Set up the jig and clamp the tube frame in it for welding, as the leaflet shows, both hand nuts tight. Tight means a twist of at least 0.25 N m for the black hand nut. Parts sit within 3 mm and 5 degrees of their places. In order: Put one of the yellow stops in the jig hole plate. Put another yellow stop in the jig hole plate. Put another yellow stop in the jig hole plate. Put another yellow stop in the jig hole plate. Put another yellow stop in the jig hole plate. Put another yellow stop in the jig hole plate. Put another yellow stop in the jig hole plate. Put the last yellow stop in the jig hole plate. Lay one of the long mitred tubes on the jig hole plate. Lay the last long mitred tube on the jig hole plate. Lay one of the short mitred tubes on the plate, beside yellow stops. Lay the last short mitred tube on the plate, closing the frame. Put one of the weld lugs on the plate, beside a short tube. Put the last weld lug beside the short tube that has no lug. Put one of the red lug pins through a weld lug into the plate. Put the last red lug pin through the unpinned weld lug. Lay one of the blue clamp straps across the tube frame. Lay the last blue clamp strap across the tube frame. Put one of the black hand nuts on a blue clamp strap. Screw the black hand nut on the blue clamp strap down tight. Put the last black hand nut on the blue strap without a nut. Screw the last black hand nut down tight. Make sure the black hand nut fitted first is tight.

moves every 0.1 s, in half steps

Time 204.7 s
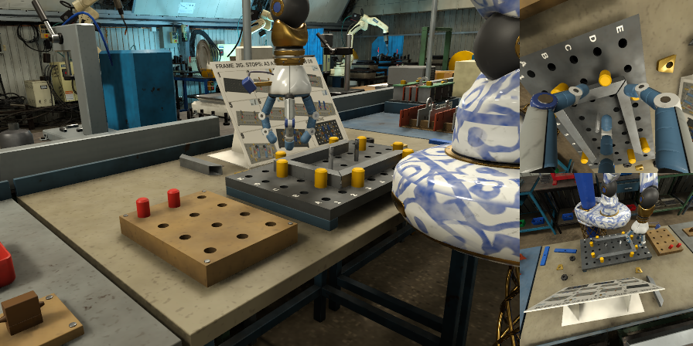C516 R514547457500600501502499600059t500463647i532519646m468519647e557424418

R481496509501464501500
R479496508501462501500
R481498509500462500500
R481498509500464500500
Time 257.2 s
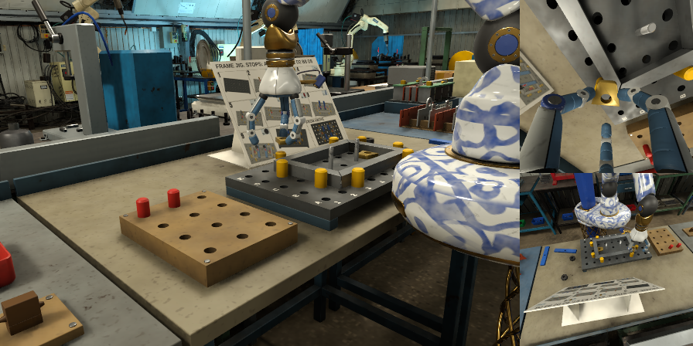C516 R509548471500600500477500403058t500473647i521514646m450529647e561427438

R521498484500470500500
R521498484499470499500
R521498484499472499500
R519498482500472500500
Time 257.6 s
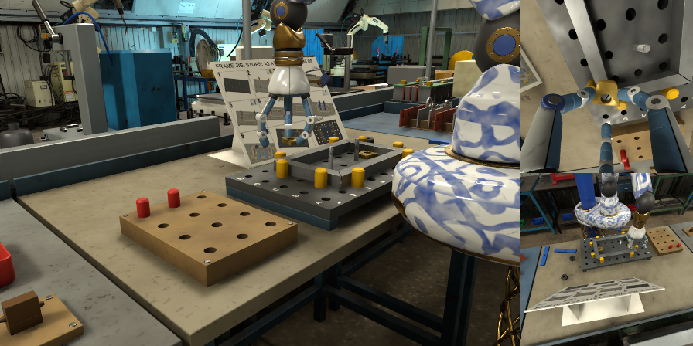C516 R513548467500600500499500400058t500473647i521514646m450529647e565425437

R519500482500474500500
R520500481500474500500
R523502478500478500500
R527502473500480500500
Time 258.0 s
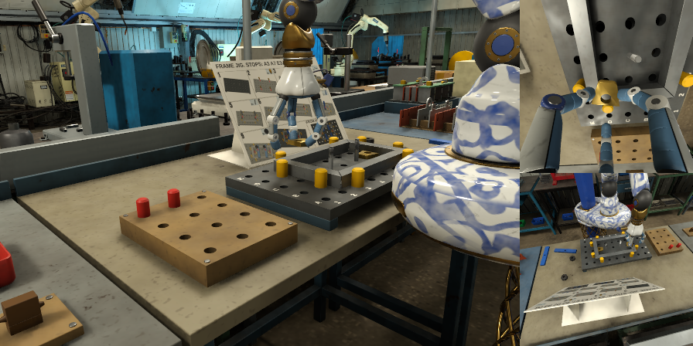C516 R517548462500600500517500401058t500473647i521514646m450529647e568423435

R531502472499482499500
R533502470499484499500
R529506475500486500500
R523510478500490500500
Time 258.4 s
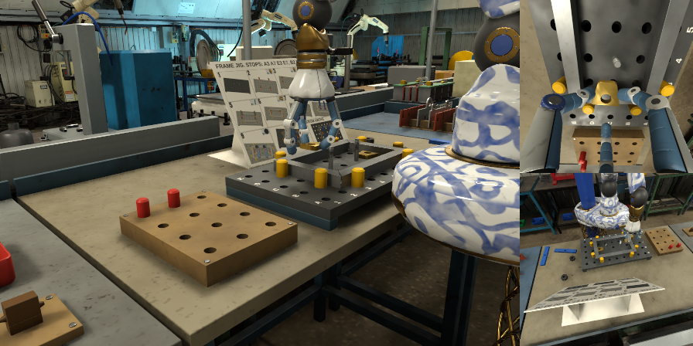C516 R523549456500600500528500404058t500473647i521514646m450529647e572421432

R515514487499494499500
R508518494
R504516498500498500500
R503512500
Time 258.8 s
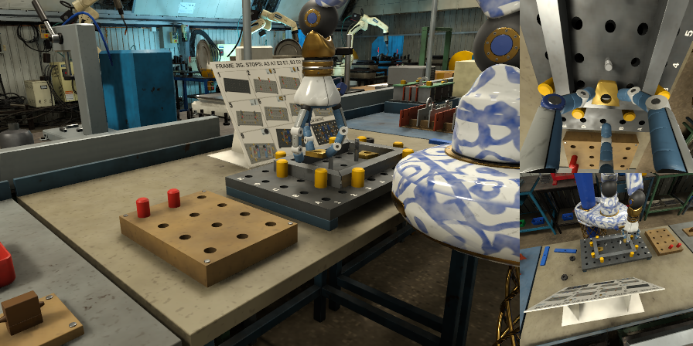C516 R526553454500600500531500405058t500473647i521514646m450529647e571421432

R500506500
hold
hold
hold
hold
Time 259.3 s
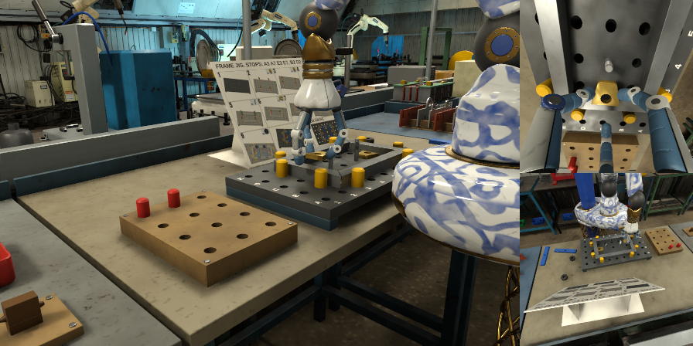C516 R526553454500600500531500405058t500473647i521514646m450529647e570422433

R500504500
R500510500
R500516500
R500520500
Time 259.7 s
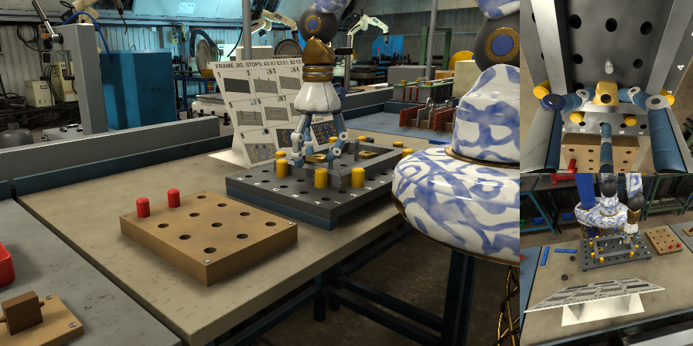C516 R525555454500600500532500405058t500473647i521514646m450529647e569422434

R500522500500498500500
R499520501
R500518500
R500514500
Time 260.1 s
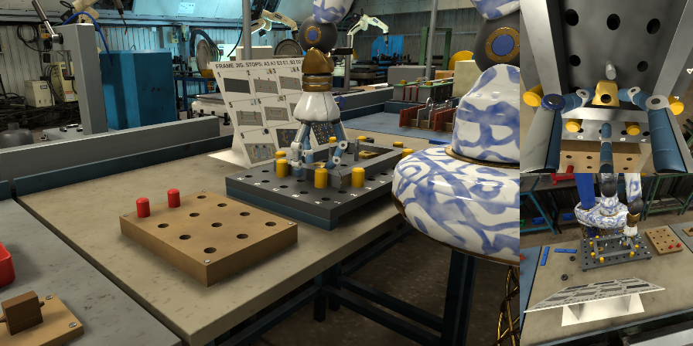C516 R525560455500600500532500405058t500473647i521514646m450529647e566424437

R500510497
R500506497
hold
R500500500
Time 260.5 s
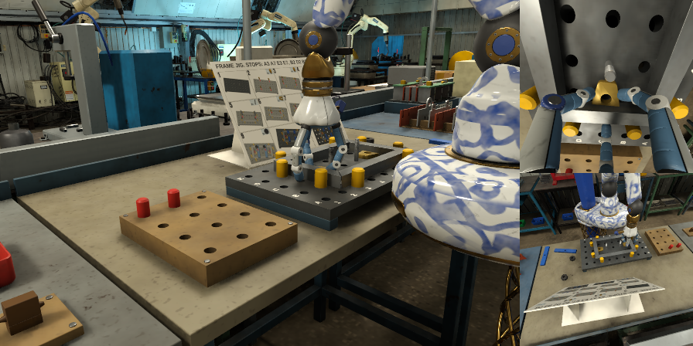C516 R525562454500600500532500405058t500473647i521514646m450529647e565425437

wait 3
R500502500
R499504499
hold
R500502500
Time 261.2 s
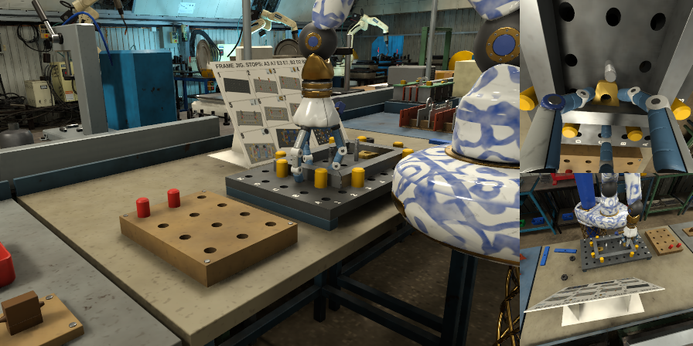C516 R525562454500600500532500405058t500473647i521514646m450529647e564426438

hold
R500502500
hold
hold
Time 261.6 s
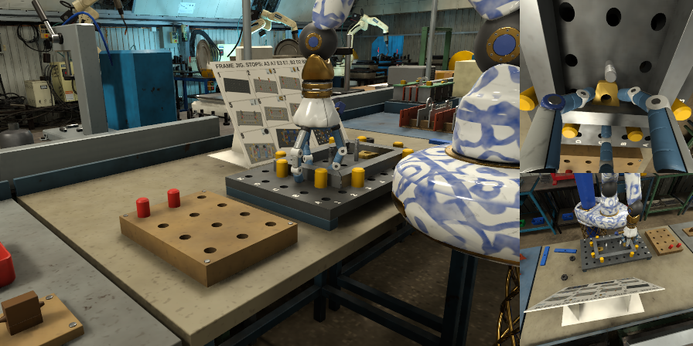C516 R525562454500600500532500405058t500473647i522515646m450529647e564426438

Rt500500499i503498501
Ri504496501
Rt500501499i505495501
Rt500503499i504494500
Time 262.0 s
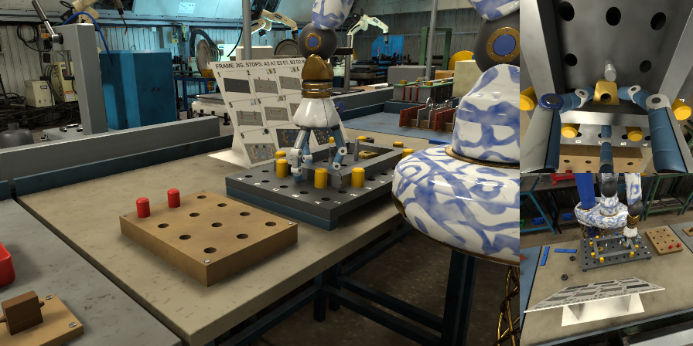C516 R525562454500600500532500405060t500472647i524513647m450529647e564426438

Rt500505499
Rt500506499i501495500
Rt500507499i498497500
Rt500508499i496497499
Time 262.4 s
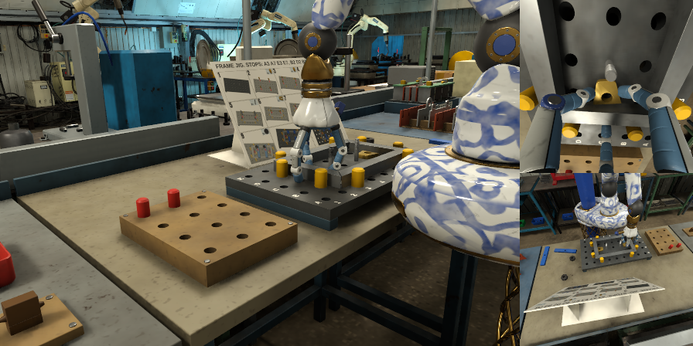C516 R525562454500600500532500405059t500474647i526513647m450529647e564426438

R500500500i493498499
Ri491498498
Rt500505498i489497497
Rt500503497i489494496
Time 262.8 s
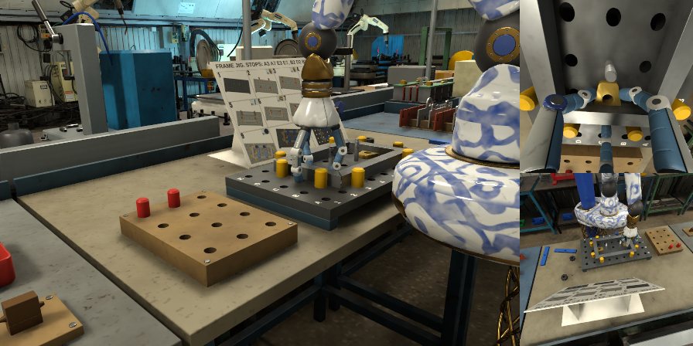C516 R525562454500600500532500405057t500475647i522517647m450529647e564426438

Rt500501497i490491496
Rt500500497i492488495
Rt500500498i495486495
R500498500500502500500t500502499i498487496
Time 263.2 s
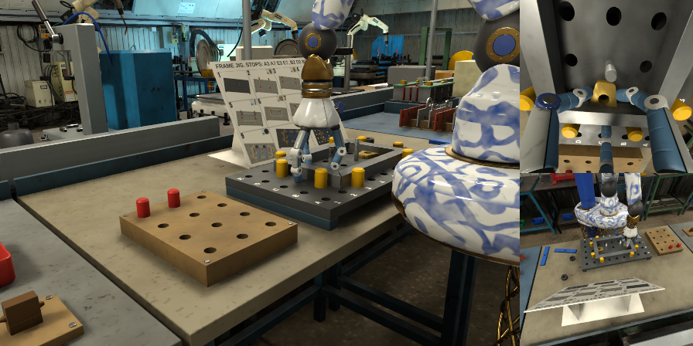C516 R525562454500600500532500405058t500469646i520511645m450529647e564426438

Rt500507500i501489497
R499498501500502500500t500511500i503493499
R499500501500502500500t500511501i502497500
R500500500500504500500
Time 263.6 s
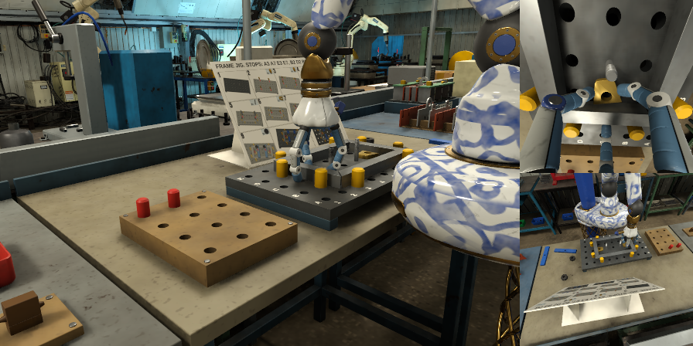C516 R525562454500600500531500405060t500473648i528510647m450529647e564426438

Rt500501499i495504500
R499502499t500500496i489506499
R499502499500502500500t500497496i486505498
R499500501t500499496i485502497
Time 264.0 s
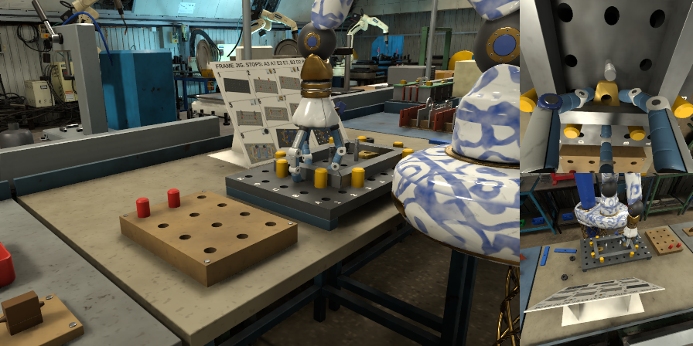C516 R525562454500600500529500404059t500472645i519518646m450529647e564426437

R500500500500502500500t500501498i490497497
R497500500500502500500t500503500i497492498
R497500500500504500500
Ri509495501
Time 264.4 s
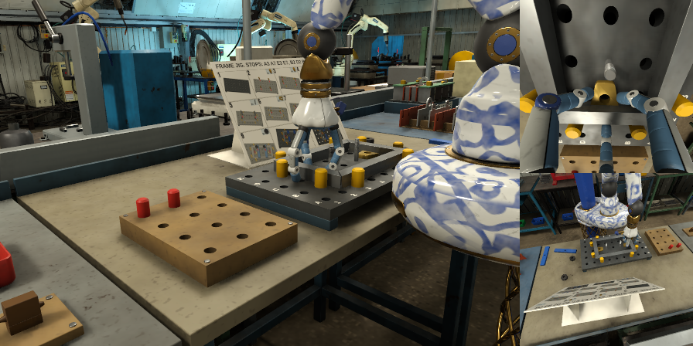C516 R525562454500600500527500404057t500471645i517516646m450529647e563426437

R500500500i513495501
R500500500499502499500i515496500
Ri512495499
R500500500500502500500t500502500i501499500
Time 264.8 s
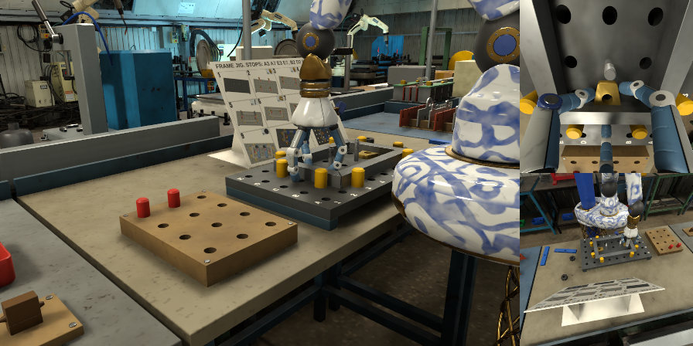C516 R524562454500600500526499403063t500473645i533510646m450529647e563426438

R500500500500502500500t500502501i494502500
R500500500500500500500t500503501i491503500
Rt500503501i492502500
Rt500503501i489501500
